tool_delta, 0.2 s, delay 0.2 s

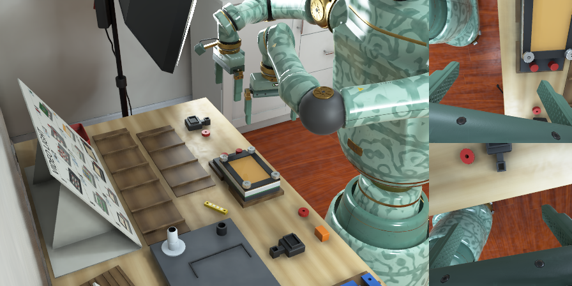R 36 707 1311, -1 100 0, -43 0 90, 110. L 143 683 1107, 0 100 -1, -99 -1 -16, 110. Base. Camera 825, 0 57 82, 100 1 0

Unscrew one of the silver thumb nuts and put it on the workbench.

R500500500 L500500500 B538501502
